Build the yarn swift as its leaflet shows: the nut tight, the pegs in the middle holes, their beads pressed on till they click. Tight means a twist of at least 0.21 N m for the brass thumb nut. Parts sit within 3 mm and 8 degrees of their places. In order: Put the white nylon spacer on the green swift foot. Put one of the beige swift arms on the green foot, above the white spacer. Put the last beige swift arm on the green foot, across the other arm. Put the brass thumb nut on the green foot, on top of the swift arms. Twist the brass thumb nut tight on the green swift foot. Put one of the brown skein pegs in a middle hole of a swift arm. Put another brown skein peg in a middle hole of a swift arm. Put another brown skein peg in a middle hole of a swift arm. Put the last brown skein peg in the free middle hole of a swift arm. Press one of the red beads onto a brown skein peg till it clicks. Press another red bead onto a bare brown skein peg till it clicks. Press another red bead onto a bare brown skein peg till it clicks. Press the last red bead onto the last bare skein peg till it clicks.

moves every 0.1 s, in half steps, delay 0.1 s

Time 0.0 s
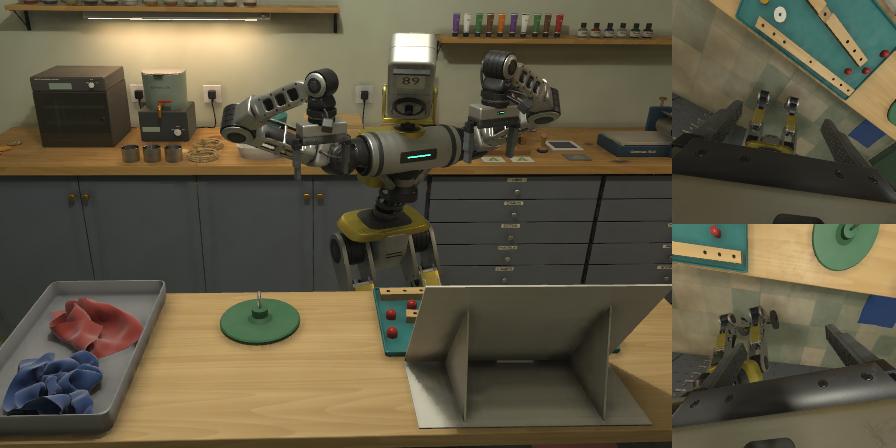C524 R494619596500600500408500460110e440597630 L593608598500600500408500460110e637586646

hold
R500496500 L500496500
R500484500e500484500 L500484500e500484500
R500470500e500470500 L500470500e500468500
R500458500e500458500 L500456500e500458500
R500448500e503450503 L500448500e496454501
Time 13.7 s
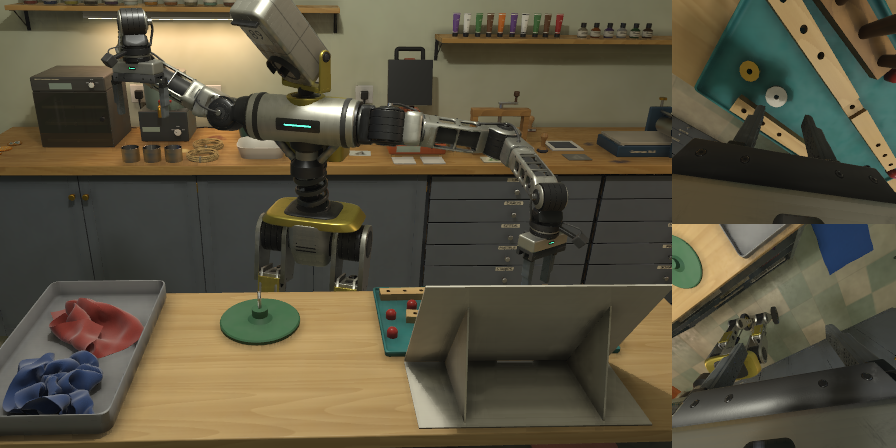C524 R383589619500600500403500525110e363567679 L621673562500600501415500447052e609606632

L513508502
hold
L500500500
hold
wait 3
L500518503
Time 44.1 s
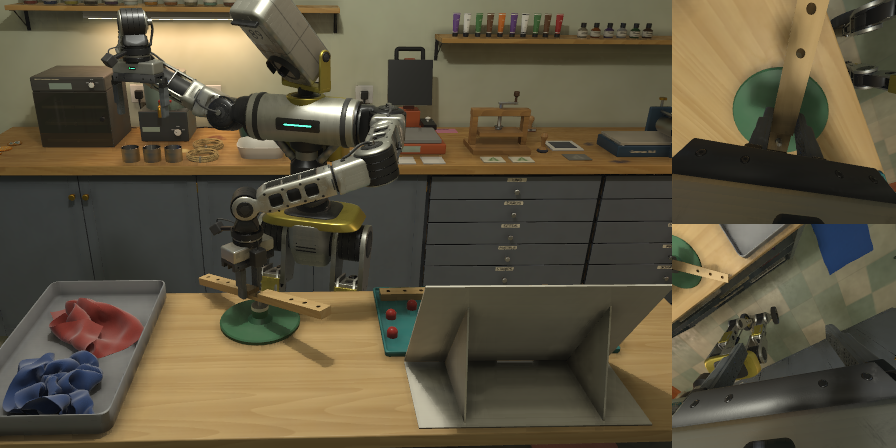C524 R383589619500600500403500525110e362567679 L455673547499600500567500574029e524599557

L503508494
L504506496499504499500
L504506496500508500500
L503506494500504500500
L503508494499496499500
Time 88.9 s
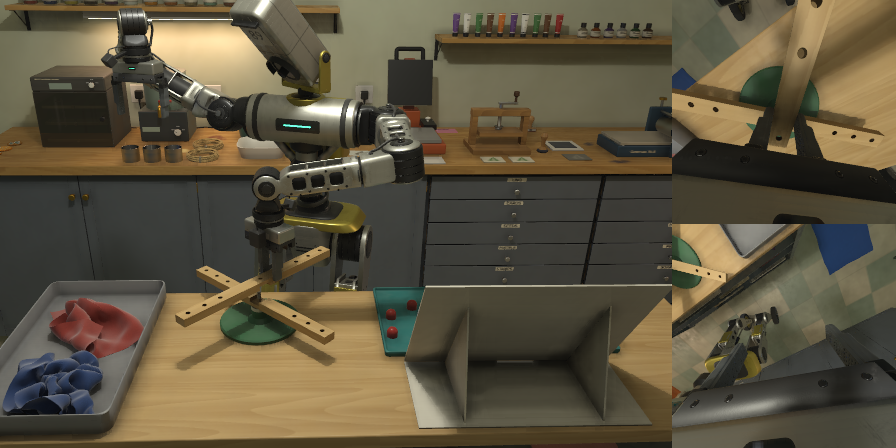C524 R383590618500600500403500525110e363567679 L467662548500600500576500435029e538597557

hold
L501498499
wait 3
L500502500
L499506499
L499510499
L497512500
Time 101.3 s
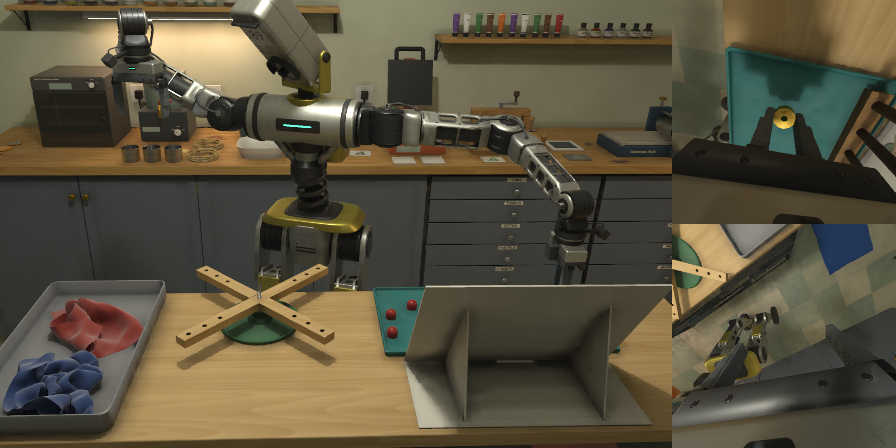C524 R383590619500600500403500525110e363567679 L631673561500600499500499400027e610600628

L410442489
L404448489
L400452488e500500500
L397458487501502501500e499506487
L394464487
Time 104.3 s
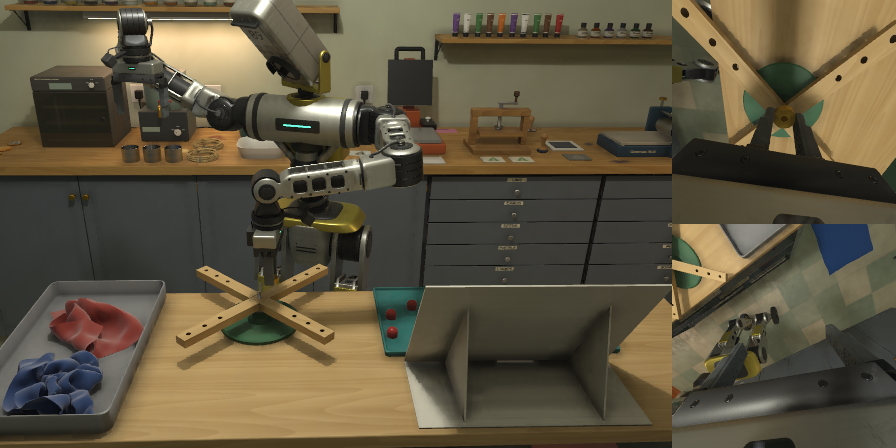C524 R383590619500600500403500525110e363567679 L465662542501600500494500400027e535599557

L470506495
hold
L497502500
hold
hold
hold
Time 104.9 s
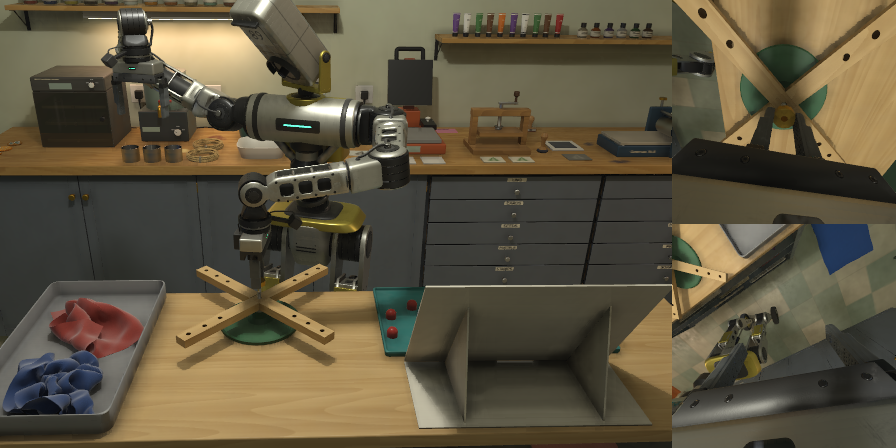C524 R383590619500600500403500525110e363567679 L461663542500600500494500400027e531600557

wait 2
L500502500
L500506500
L500510500
L499512501
L499512501
L500510500
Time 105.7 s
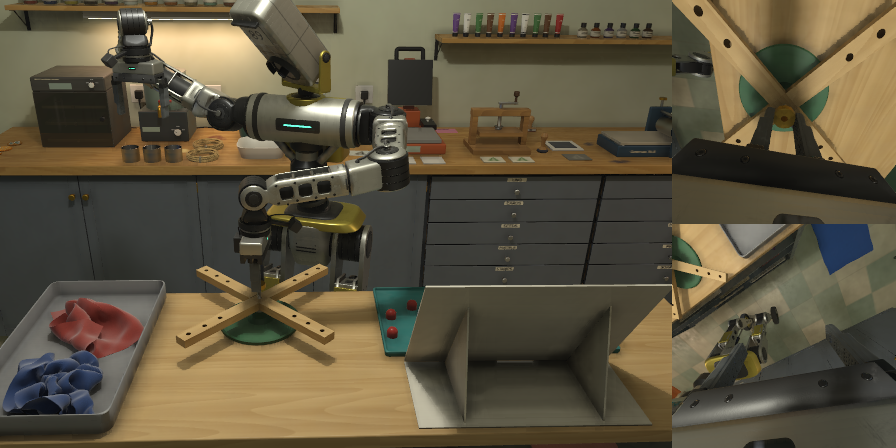C524 R383590619500600500403500525110e363567679 L461666542500600500494500400027e531601557

L500510500
L500512500
L499512501
L500512500
L500512500
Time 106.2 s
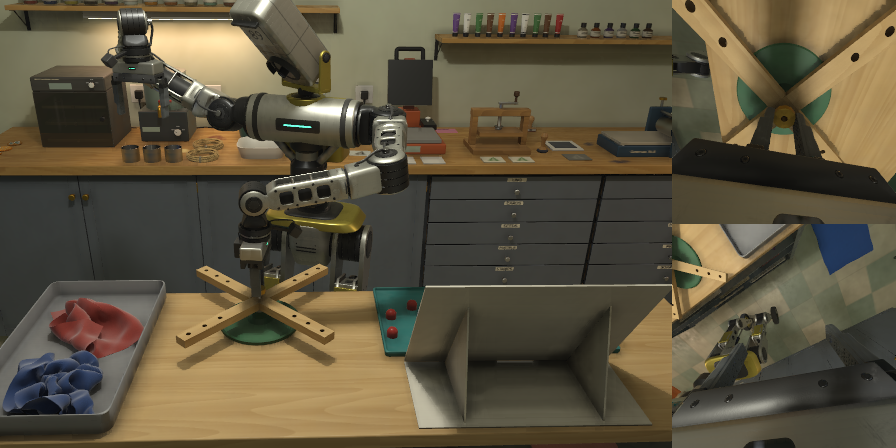C524 R383590619500600500403500525110e363567679 L461668542500600500494500400027e530602557

hold
hold
L500502500500528500500
L500502500500558500500
L500502500500580500500
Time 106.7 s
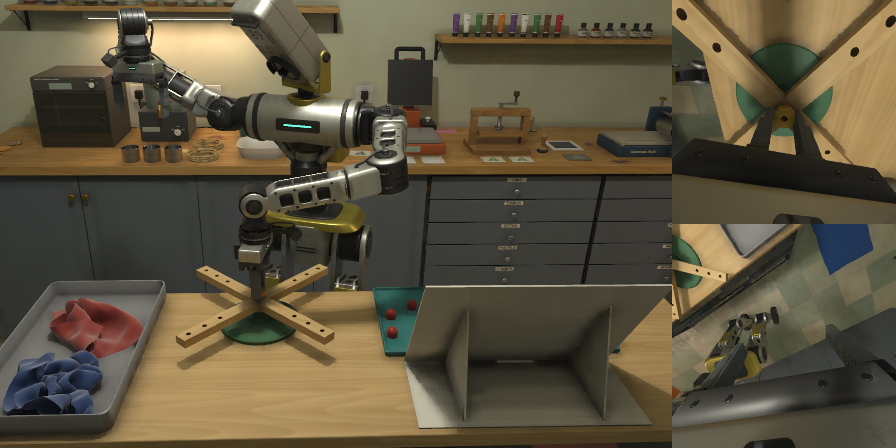C524 R383590619500600500403500525110e363567679 L461670542500600500481500402027e530603557

L500502500500592500500
L499502499500600500500
L499502499500600500500
L499502499500600500500
L499502499500600500500
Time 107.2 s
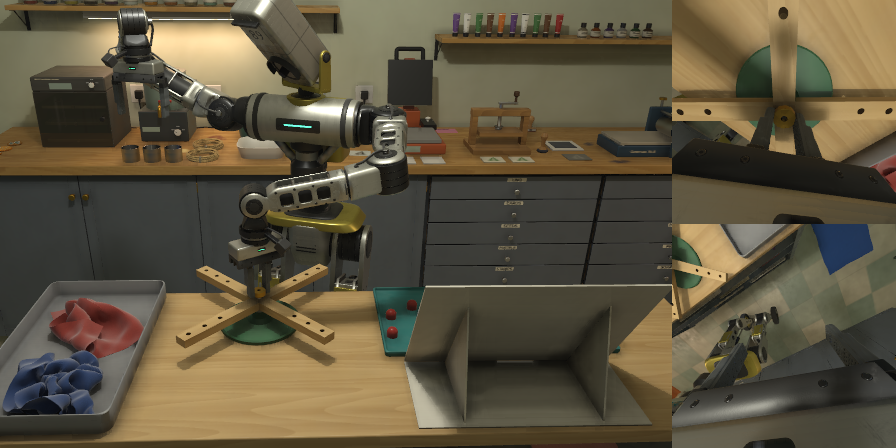C524 R384589619500600500403500525110e363567679 L461670542501600500414500450027e530603557

L497502497500600500500
L497502497500600500500
L497502497500600500500
L497502497500600500500
L496502496500600500500
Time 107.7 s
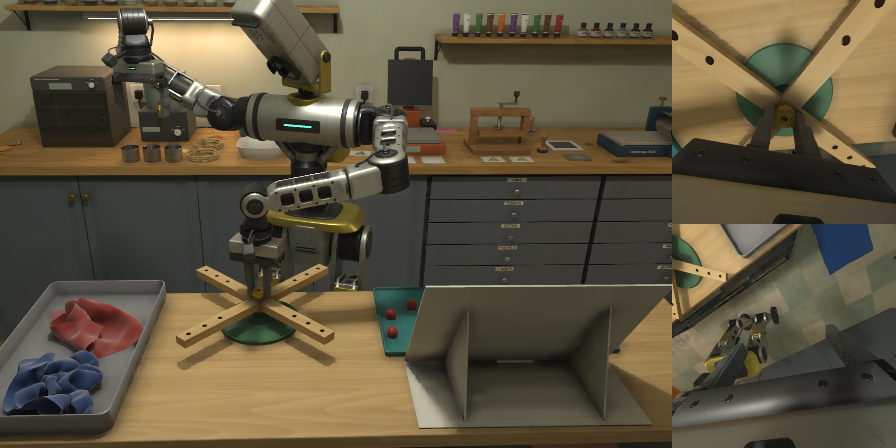C524 R384589619500600500403500525110e363567679 L461670542500600500407500537027e531603557

L494502497500598500500
L494502497500584500500
L494502497500566500500
L493502498500538500500
hold
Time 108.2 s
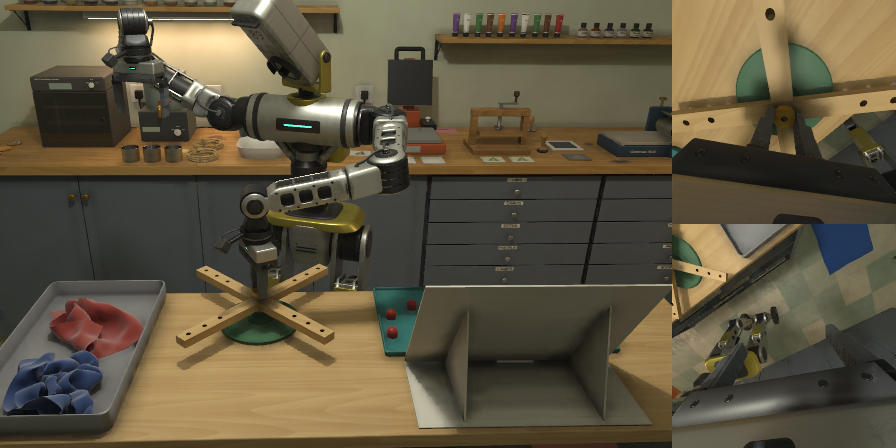C524 R384589619500600500403500525110e363567679 L462670542501600500455500589027e531603557

hold
L499500499500500500500
hold
hold
hold
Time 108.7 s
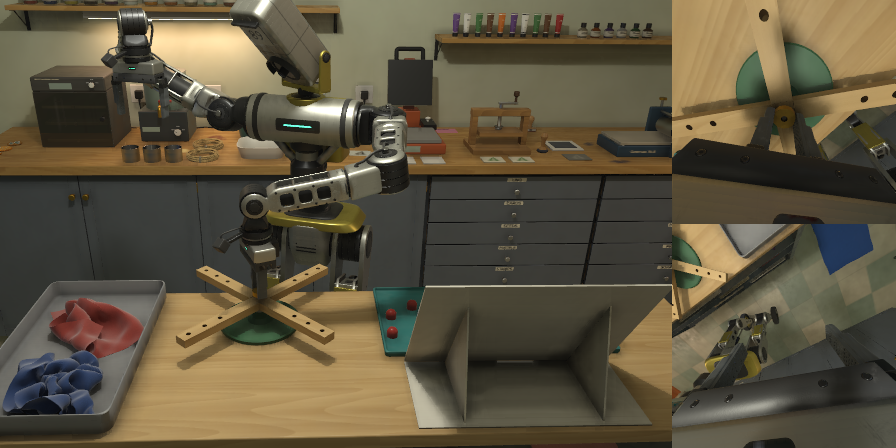C524 R383590619500600500403500525110e363567679 L462670542501600500457500590027e530602557

L500500500
hold
hold
hold
L500500500500500500515
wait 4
L497500500499482501500
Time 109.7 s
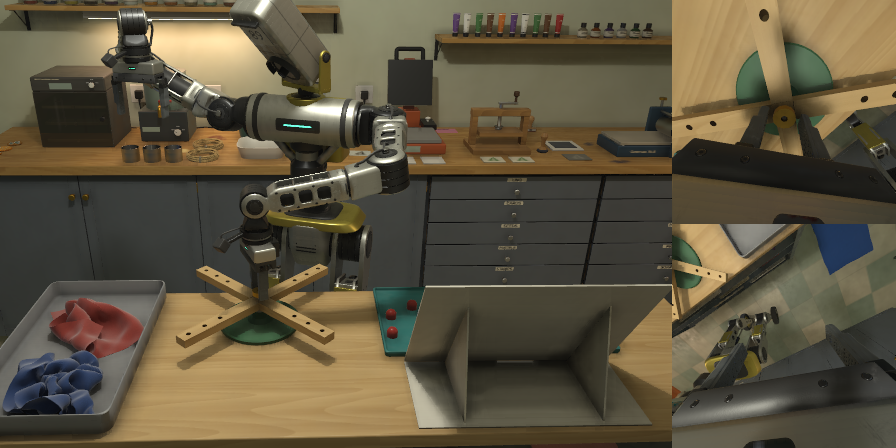C524 R383590619500600500403500525110e363567679 L462670542501600500457500590042e531602557

L496502498500454503500
L496502498500426503500
L499500499500408500500
L499500501500398500500
L500500500500396500500
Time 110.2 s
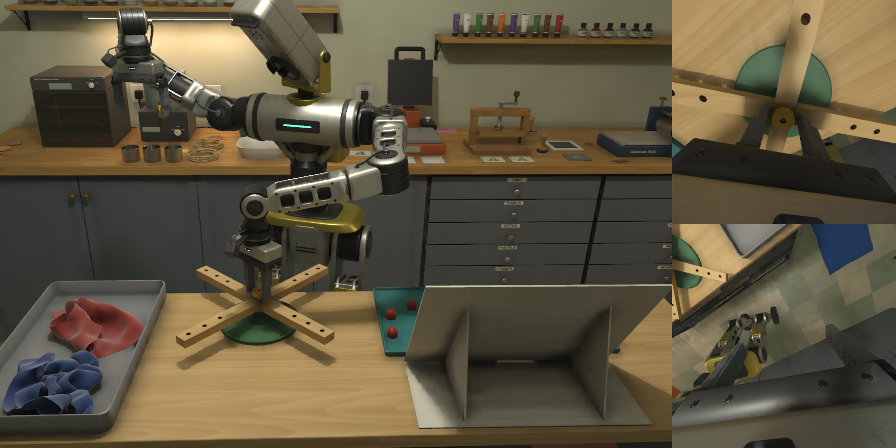C524 R383590618500600500403500525110e363567679 L461670542500600500420500560042e531603557

L500500500500396500500
L500500500500396500500
L500500500500396500500
L500500500500396500500
L500500500500396500500
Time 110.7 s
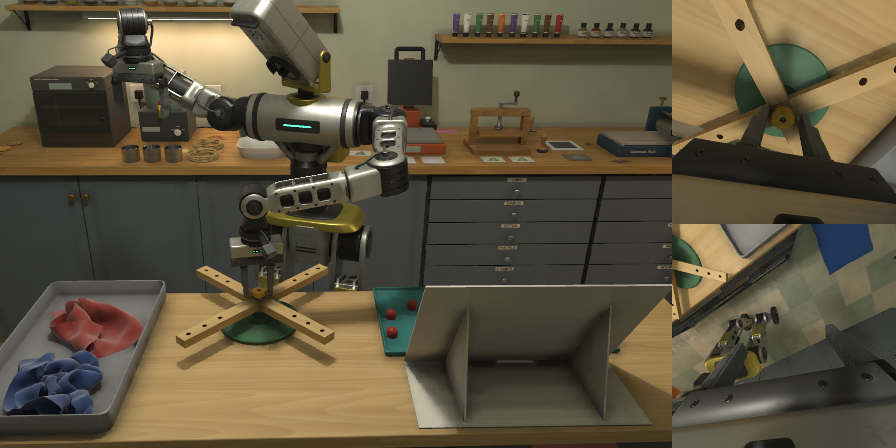C524 R383590619500600500403500525110e363567679 L461670542500600500405500469042e531604557

L500500500500396500500
L500500500500396500500
L500500500500396500500
L500500500500394500500
L500500500500394500500e503496500
